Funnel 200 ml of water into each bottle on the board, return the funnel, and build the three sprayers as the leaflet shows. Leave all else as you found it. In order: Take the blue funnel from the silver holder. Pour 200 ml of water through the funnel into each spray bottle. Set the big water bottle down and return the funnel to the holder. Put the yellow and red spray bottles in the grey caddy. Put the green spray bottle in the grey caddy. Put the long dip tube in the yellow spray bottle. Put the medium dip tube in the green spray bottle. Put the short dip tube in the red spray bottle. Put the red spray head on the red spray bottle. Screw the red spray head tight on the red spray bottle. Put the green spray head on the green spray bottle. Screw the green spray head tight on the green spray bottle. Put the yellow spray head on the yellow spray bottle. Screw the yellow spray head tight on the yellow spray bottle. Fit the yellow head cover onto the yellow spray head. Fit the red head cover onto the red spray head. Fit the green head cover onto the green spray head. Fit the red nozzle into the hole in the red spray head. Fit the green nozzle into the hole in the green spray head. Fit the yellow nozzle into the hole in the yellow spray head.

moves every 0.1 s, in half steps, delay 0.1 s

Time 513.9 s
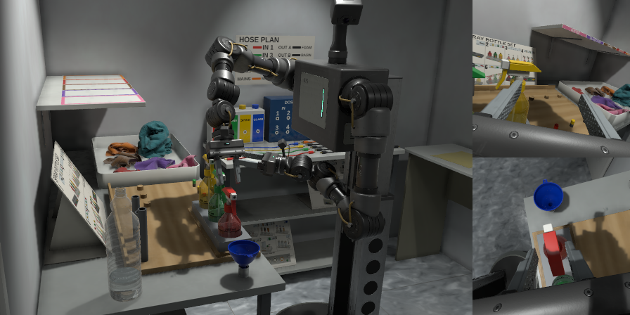C517 R500623576516587453405500468042e490534666 L507622642402491520520500598086e604654580

R501498497
hold
hold
hold
hold
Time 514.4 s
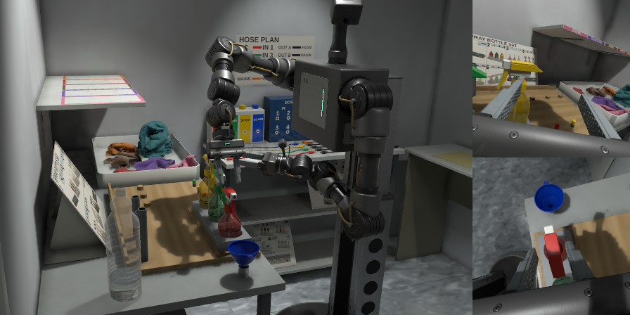C517 R500623575516587453406500467042e490534665 L507622641402491520520500598086e605654581

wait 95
L499502503499500498500
R500502500 L497506503499500496497
L493512509499502490507
R500504500500500500503 L489518512497502486506
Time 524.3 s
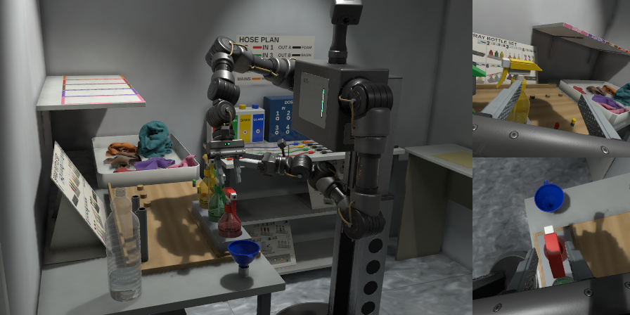C517 R500623575516587453406500467042e490534665 L507623642402495520520500598084e604654582

R502504499 L485524518495502480506
R502506499 L482530521494504477506
R499508498500500500495 L479532524493504473506
R499510498 L479536524491504469506
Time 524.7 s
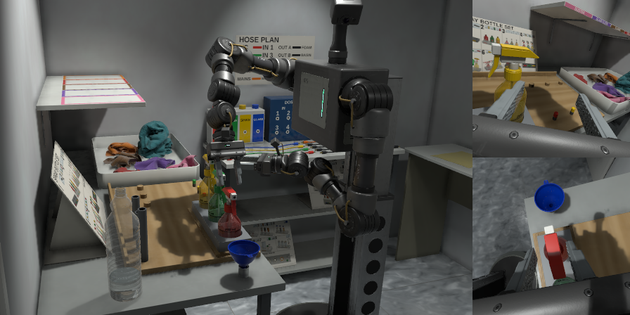C517 R500624575516587453406500467045e490535665 L503629646403510522522501597076e601655588

R499508498 L480540526493504468506
R502508499 L478542527493504468506
R501508497 L476542528491504469506
R501508497 L477538525492504471506e460492550
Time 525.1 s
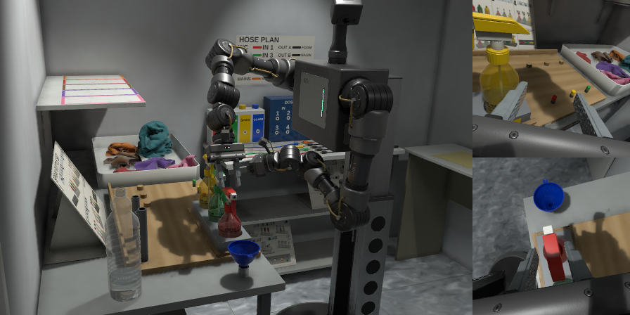C517 R500626575516587453406500467040e490536664 L498637652408532524525501597068e596654600

L485524518495504480506e459494521
R498502501500500500503 L494510508499502492506e459496491
L498502501499500498506e461496480
R502502499500500500495 L489514506497500491506e459492498
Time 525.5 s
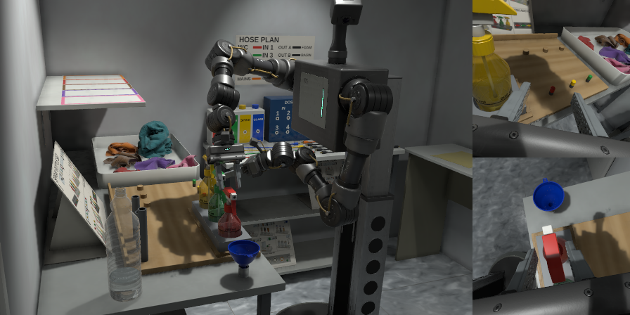C517 R500627574516587453406500467043e490537664 L496640654412540524527500596060e590654602

R502504499 L476528515495502479506e456488526
R501506502 L476526517495502480506e450486520
L489514510496502489506e445488490
R500500500 L499504503499500496506e442486467
